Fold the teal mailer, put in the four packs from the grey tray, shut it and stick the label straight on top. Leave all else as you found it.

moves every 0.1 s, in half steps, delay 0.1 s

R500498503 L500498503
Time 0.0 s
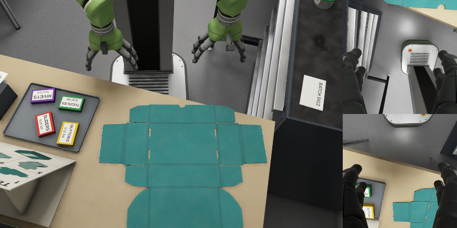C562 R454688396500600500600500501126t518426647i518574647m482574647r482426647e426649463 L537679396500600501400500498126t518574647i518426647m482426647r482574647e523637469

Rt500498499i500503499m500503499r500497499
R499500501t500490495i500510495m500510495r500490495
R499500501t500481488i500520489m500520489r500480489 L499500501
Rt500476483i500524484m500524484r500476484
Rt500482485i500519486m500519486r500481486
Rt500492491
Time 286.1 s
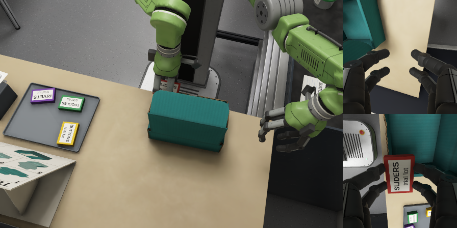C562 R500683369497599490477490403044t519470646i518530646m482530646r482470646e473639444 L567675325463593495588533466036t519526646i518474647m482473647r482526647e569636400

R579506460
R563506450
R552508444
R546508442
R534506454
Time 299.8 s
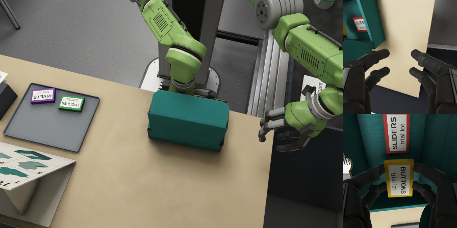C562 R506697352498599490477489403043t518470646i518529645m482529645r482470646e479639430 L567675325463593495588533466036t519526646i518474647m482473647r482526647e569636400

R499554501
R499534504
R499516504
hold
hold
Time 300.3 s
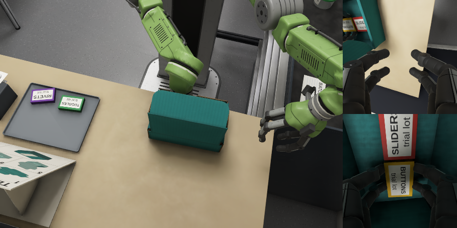C562 R506707352498599489477489403043t518470646i518529645m482529645r482470646e479644430 L567675325463593495588533466036t519526646i518474647m482473647r482526647e569636400

hold
hold
R499498504
hold
hold
R500498503
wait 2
Rt500512497i500482495m500481495r500519495
Rt499500500i500499500m500499500r500501500
Rt500499500i500501500m500501500r500499500
Rt500499500i500501500m500501500r500499500
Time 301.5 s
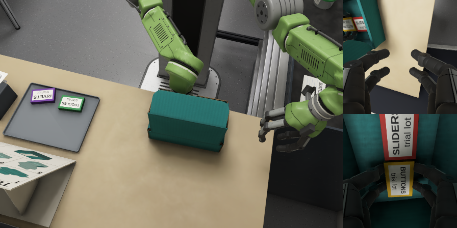C562 R506707352498599489477489403046t518468646i518530646m482531646r482469646e479644431 L567675325463593495588533466036t519526646i518474647m482473647r482526647e569636400

Rt500499500i500501500m500501500r500499500
Rt500498500i500501500m500501500r500498500
Rt500498500i500502500m500502500r500498500
Rr500498500
Rr500498500
Rr500498500
R500478503t500501500r500498500
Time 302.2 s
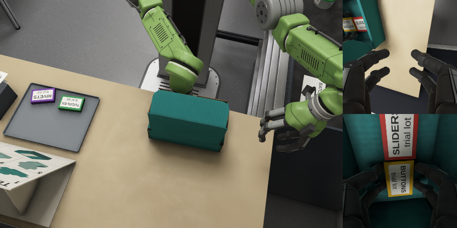C562 R506707352498599489477489403052t518465646i518533646m482533646r482466646e479644431 L567675325463593495588533466036t519526646i518474647m482473647r482526647e569636400

R503442506
R502416510t501500500i500501500m500501500
R497408517t501499500i500502500m500502500
R490422538501500501500i500502501
R482444569501498501500t500498501m500502501r500499501e482496550
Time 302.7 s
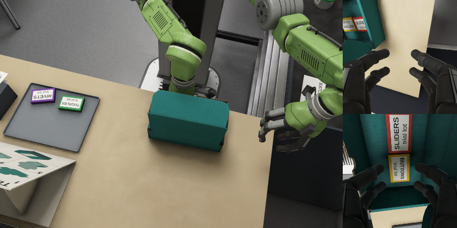C562 R507692354498599489478488403052t518466646i518534646m482534646r482465646e479638432 L567675325463593495588534466036t519526646i518474647m482473647r482526647e569636400

R460468581501490501500
R430482569503478503500
R411490550504470504500
R407498538504466504500
R413502526504464504500
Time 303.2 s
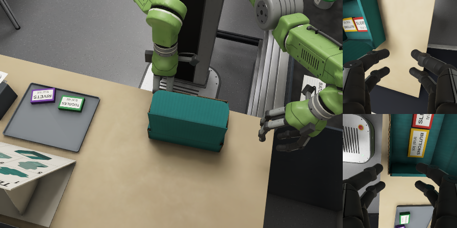C562 R493683370498599488492488401056t518464647i518536647m482536647r482464647e470639449 L567675325463593495588534466036t519526646i518474647m482473647r482526647e569636400

R420502516503462506500
R429502509503462506500
R435504506501462504500
R439504502501464504500
R439504502501464504500
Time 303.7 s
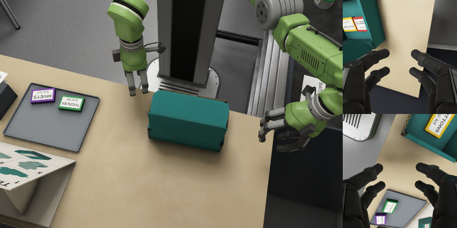C562 R472683374499599489527490404056t518464647i518536647m482536647r482464647e465643454 L567675325463593495588534466036t519526646i518474647m482473647r482526647e570636400

R439502499501462504500
R438504498501462504500
R436502496501464504500
R436502496501464504500
R436504499501462504500
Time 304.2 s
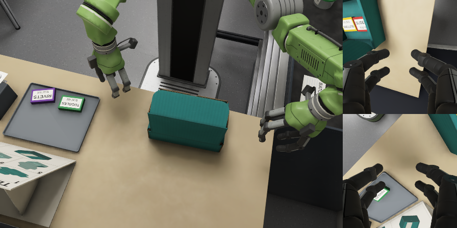C562 R456684373499600491559493420056t518464647i518536647m482536647r482464647e461646452 L567675325463593495588533466036t519526646i518474647m482473647r482526647e569636400

R439504499501462504500
R439502499501464504500
R438500498501464504500
R439502496500462503500
R441502498500462503500
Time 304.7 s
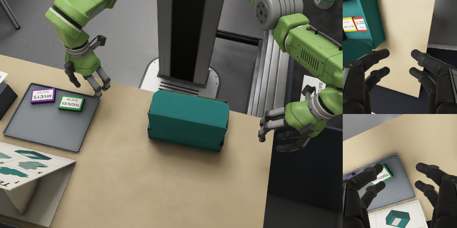C562 R439685372500600492584496446056t518464647i518536647m482536647r482464647e457647448 L567675325463593495588533466036t519526646i518474647m482473647r482526647e569636400

R442502499501464504500
R442504499501464504500
R448518499500466503500
R459540502500474503500
R475542503499484504500
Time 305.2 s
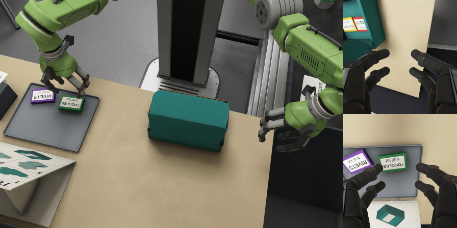C562 R423688371501600493597498478056t518464647i518536647m482536647r482464647e451650443 L567675325463593495588533466036t519526646i518474647m482473647r482526647e569636400

R490520502
R500504503499498501500
hold
hold
hold
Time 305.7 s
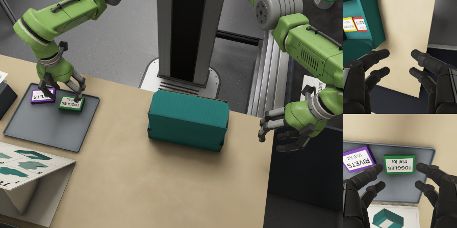C562 R420693371499600493599499485056t518464647i518536647m482536647r482464647e450653443 L567675325463593495588533466036t519526646i518474647m482473647r482526647e569636400

hold
hold
R500500503
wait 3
R499516499t500495500i500506500m500505500r500495500
R497532494t500489500i500511500m500511500r500489500
R499538496t500488500i500513500m500512500r500488500
